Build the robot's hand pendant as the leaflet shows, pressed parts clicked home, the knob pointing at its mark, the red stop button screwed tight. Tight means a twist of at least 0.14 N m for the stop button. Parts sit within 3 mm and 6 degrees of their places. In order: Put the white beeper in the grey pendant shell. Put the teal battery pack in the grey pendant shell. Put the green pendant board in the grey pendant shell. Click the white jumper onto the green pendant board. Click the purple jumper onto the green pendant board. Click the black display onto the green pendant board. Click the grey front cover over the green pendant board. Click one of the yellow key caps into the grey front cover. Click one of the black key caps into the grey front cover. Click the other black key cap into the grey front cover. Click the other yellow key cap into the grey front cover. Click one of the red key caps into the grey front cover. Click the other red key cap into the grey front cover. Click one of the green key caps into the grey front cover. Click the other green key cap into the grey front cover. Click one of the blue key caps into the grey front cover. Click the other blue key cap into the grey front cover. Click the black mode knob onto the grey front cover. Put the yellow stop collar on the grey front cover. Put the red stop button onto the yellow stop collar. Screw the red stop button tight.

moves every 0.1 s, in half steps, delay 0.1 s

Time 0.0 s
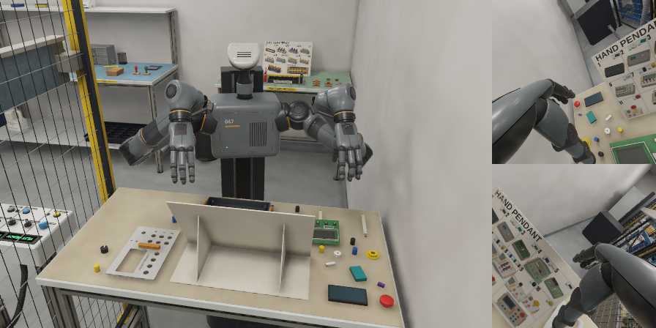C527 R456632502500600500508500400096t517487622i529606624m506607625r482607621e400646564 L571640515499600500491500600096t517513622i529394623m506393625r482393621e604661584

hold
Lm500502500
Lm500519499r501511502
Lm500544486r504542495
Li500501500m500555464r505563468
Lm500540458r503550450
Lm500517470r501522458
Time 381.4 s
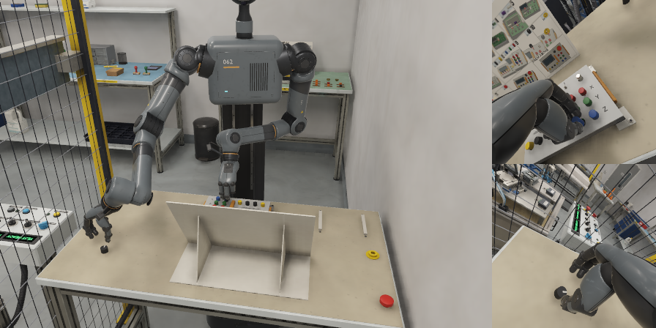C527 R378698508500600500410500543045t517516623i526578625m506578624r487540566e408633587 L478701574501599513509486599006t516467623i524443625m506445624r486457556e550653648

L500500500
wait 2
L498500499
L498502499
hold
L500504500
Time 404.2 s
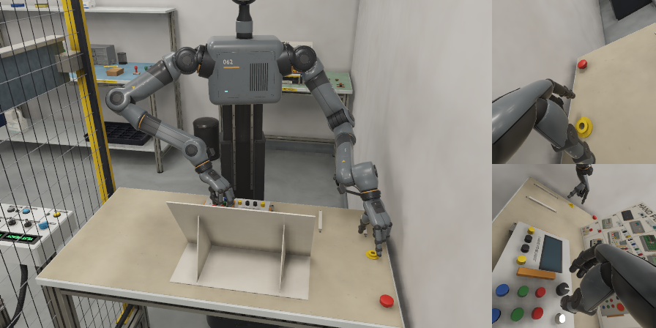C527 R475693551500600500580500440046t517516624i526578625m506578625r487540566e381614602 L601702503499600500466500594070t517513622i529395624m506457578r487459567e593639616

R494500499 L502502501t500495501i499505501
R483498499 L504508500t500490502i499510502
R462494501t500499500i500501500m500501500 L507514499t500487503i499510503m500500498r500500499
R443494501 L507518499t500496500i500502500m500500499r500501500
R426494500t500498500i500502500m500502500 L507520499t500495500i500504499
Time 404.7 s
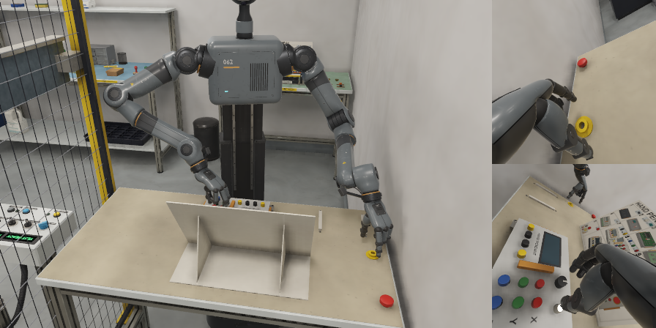C527 R469693551500600500580500440047t517515624i526578625m506579625r487540566e379610604 L602704503499600500466500594055t517502624i528404626m506456574r487460566e593639616

R416494498t500498500 L510522498t500493496i499507499m500500501r500500501
R413496495t500498500i500502500m500502500 L512526499t500490491e500496491
R414498491 L509526500t500489486i499507492
R416502487 L507524499t500489487i499509487
R416508483 L503524499t500491492i499510485
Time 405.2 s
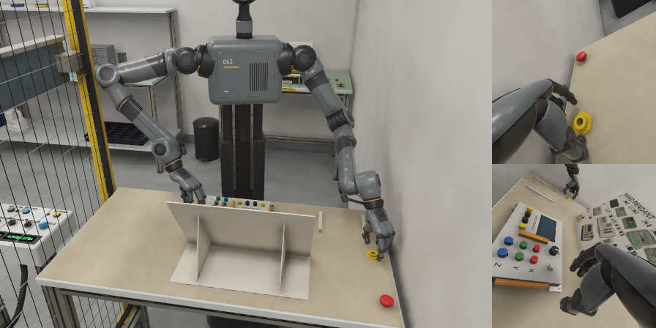C527 R447691549500600500580500440051t516513624i527581625m506581625r487540566e372593609 L604711503499600500466500594036t517488613i527415621m506456575r487460567e592639614

R416510476 L500518500t500497497i499509491
R418512473 L498514499t500497499i500503496
R425508476 L500512500i500503499
R435504480 L501508498t501495499i500504498m500500498r500500498
R438500482e513456460 L501504498t500501500i500501500m500500499r500500499e500500496
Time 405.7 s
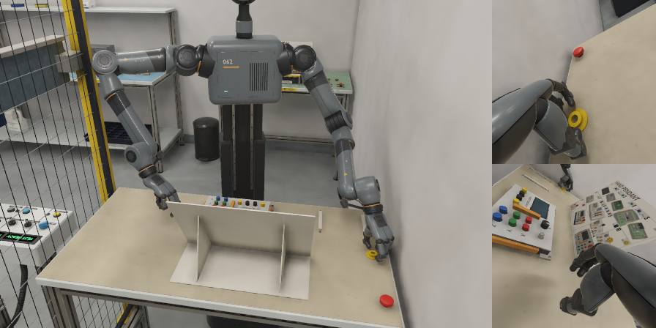C527 R425694543500600500580500440051t516513624i527581625m506581625r487540566e372580604 L604715503499600500466500594023t517481608i527425609m506456575r487460567e590640612

R439502484 L502504501t500499500i500502500
R438506488 Lt500501501i500499501m500500501r500500501
R448504488
R466502494 L500500500t500501500
R484500497
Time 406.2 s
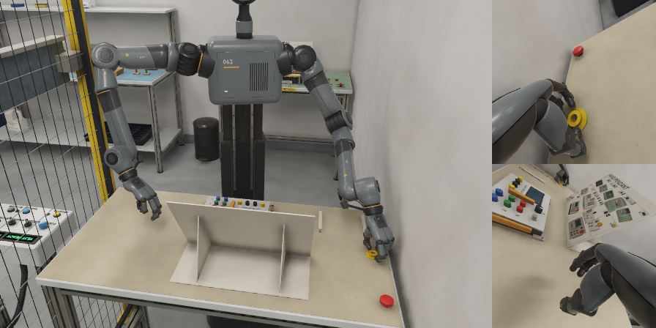C527 R410694539500600500580500440051t516513624i527581625m506581625r487540566e375572597 L604716503499600500466500594022t517480608i526427609m506456575r487460567e590640612

hold
R500500500
hold
Lt500499500i500501500
Lt500495500i500505500
hold
Li500505500
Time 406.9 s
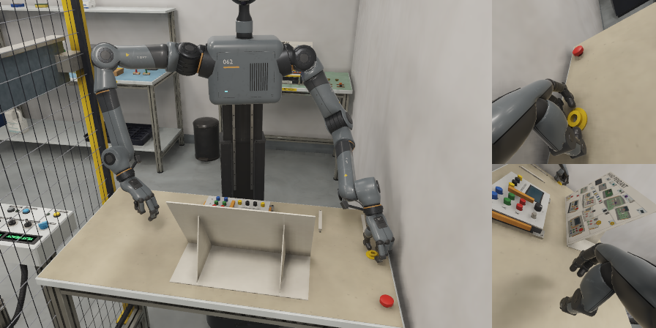C527 R409695539500600500580500440051t516513624i527581625m506581625r487540566e375572596 L605716503499600500466500594020t517479608i526428609m506456575r487460567e590640612

Lt500498500i500505500
Li500505500
Lt500498500i500505500
Lt500497500i500505500
Lt500499499i500502499
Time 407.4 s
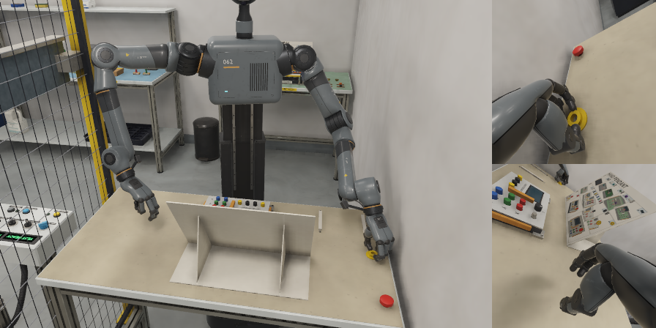C527 R409695539500600500580500440051t516513624i527581625m506581625r487540566e375572596 L605716503499600500466500594012t517475608i525436609m506456575r487460567e590640612

L502500501t501497498i500504497m500500498r500500497
Lt501493497i500506496m500500497
Lm500500497r500500497
Lt500493498i499509497m500500497r500500497
Lm500500497r500500497
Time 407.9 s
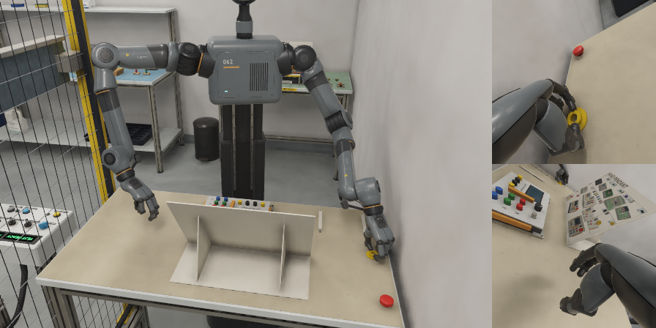C527 R409695539500600500580500440051t516513624i527581625m506581625r487540566e375572596 L605716503499600500466500594011t518473607i525436609m506456572r487460564e590640612

Li499509496m500500497r500500497
hold
L500500500t501493497m500500497r500500497
L500498500
L500494500
L502490501m500500497r500499499
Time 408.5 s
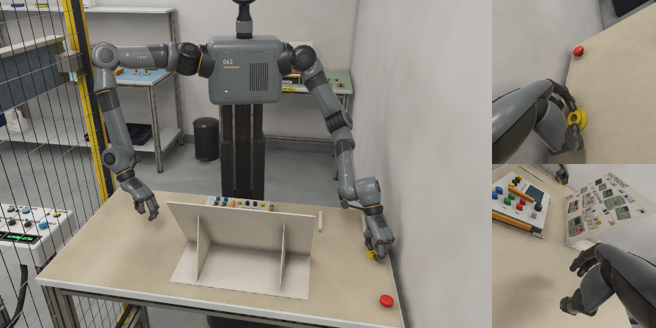C527 R409695539500600500580500440051t516513624i527581625m506581625r487540566e375572596 L605716503499600500466500594010t517473608i525436610m506456567r487460559e590640612

L502488501
L500490500
Lm500499499r500499499
hold
hold
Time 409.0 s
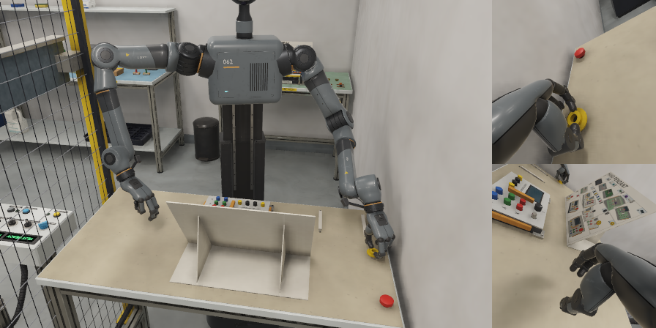C527 R409695539500600500580500440051t516513624i527581625m506581625r487540566e375572596 L605713503499600500466500594011t517473608i525436610m506455563r487458557e591639613

L496492505
L490480509
L480468511
L469462515
L458470525500504500500
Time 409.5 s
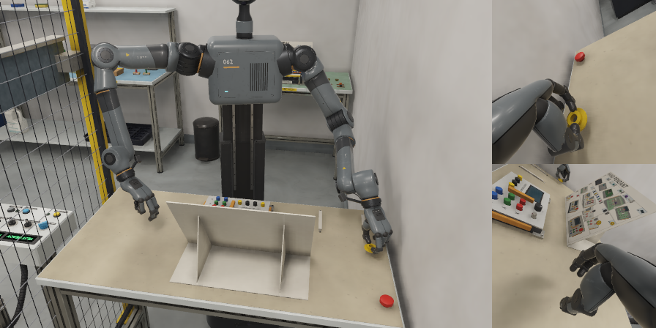C527 R409695539500600500580500440051t516513624i527581625m506581625r487540566e375572596 L602708504499600499466500594011t517473608i525436610m506455563r487458557e592639616

L451484537500508500500
L447488542500508500500
L447488542500508500500
L444490543502508501500
L444492543502508501500
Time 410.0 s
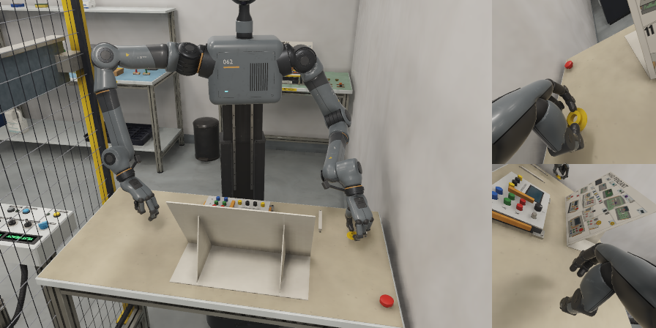C527 R409695539500600500580500440051t516513624i527581625m506581625r487540566e375572596 L588704515499600499472501596011t517473608i525436610m506455563r487458557e593642627

L446490544500508500500
L448488543500508500500
L446488539502508501500
L444490539502508501500
L444490539500508500500e497500527
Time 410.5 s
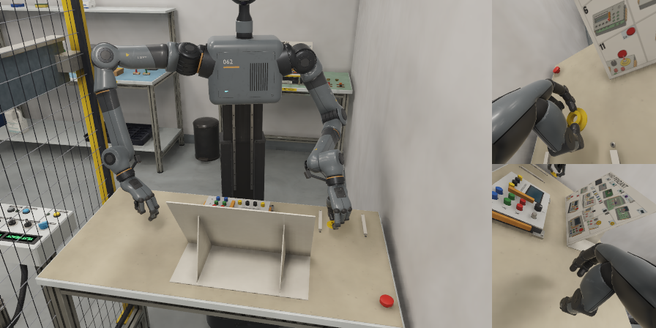C527 R409695539500600500580500440051t516513624i527581625m506581625r487540566e375572596 L573701526499600500479500598011t517473608i525437610m506455563r487458557e591643637

L444490539500510500500
L442494533502512501500
L435498528502514501500
L435502524500516500500
L436502522500516500500
